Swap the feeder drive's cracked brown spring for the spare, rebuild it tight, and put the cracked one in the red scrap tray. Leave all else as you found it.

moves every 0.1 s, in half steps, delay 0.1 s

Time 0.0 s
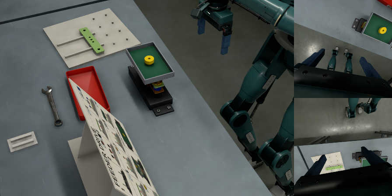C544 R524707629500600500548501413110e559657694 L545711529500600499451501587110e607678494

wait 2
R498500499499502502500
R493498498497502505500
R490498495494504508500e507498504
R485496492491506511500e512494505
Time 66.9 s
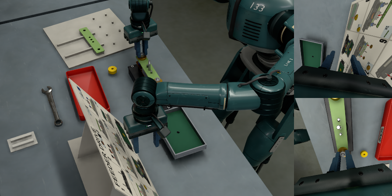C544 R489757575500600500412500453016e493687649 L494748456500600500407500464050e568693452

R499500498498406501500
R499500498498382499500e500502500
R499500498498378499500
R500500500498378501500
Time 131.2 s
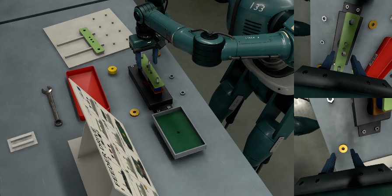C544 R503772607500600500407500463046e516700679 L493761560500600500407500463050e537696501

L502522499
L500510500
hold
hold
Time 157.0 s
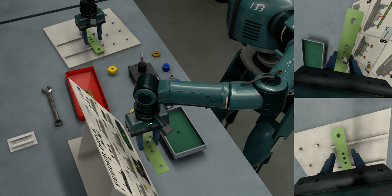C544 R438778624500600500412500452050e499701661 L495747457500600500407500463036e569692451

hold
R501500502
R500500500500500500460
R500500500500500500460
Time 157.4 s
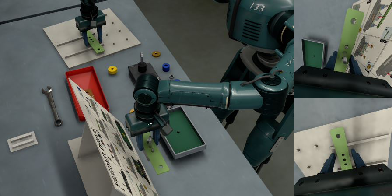C544 R438779624500600500412500452046e499701661 L495747457500600500407500463036e569692451

R500500500500500500460
R501500502500500500463
hold
hold
hold
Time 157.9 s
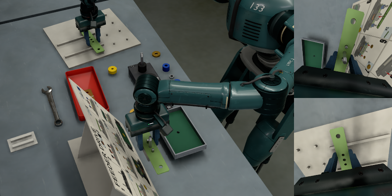C544 R438779624500600500412500452035e499701661 L495747457500600500407500463036e569692451

hold
R500478500
R500452500
R499420498
R503402497e509464510
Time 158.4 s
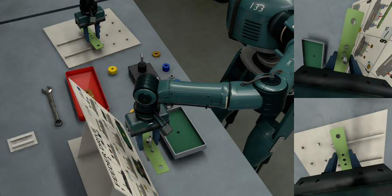C544 R438770624500600500412500452035e500698663 L495747457500600500407500463036e569692451

R511396488500502500500
R522406475499504498500
R540436452
R555466433502502499500
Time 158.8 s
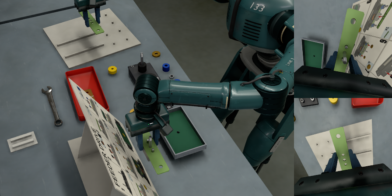C544 R442751619500600500411500454035e502692665 L495747457500600500407500463036e569692451

R566486421502504499500
R571496416
R572500413499504498500
R572500413e484484474
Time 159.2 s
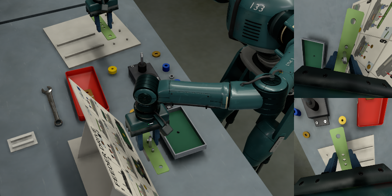C544 R457749601500600501410500456035e501691662 L495747457500600500407500463036e569692451

R572500413500504500500
R572498413498504501500
R574500413498504499500
R573500415499504498500
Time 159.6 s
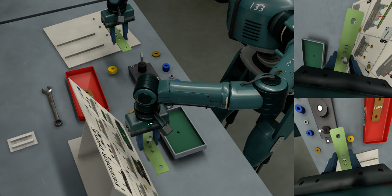C544 R472749583500600500409500459035e496688654 L495747457500600500407500463036e569692451

R572500413
R572498413500504500500e474480427
R571500416
R568500421498504501500
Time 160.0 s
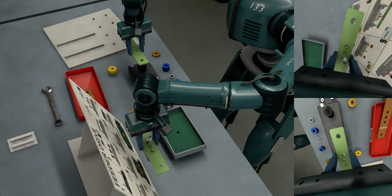C544 R487749565500600501408500461035e490685639 L495747457500600500407500463036e569692451

R557508433
R545516447500502500500
R526524469
R511522488
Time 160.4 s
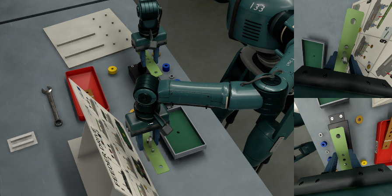C544 R497752553499600501407500463035e488685627 L495747456500600500407500463036e569692451

R504514499
hold
R500500500
hold
hold
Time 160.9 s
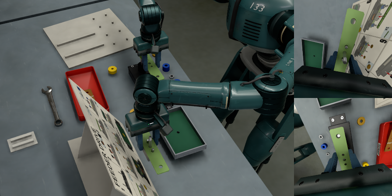C544 R497754553500600500407500463035e487686626 L495747457500600500407500463036e569692451

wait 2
R500500500
R498502501
R500514500
R500524500
R500526500
R500522500
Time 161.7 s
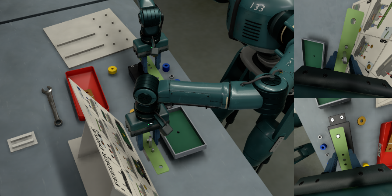C544 R497758553500600501407500463035e487688626 L495747457500600500407500463036e569692451

R500512500
hold
R501502502498500499500
hold
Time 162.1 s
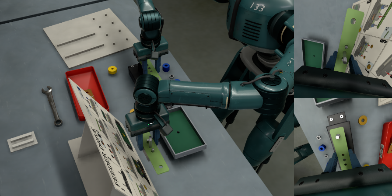C544 R497760553499600501407500463035e487689625 L495747457500600500407500463036e569692451

hold
R500502500
R500500500
R501496502
R502492501
R502492501
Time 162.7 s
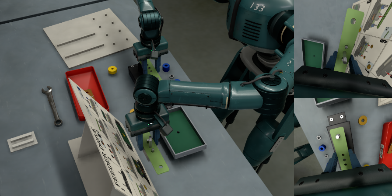C544 R497759553500600500407500463035e487689626 L495747457500600500407500463036e569692451

hold
R500504500e501494496
R500508500
R500508500
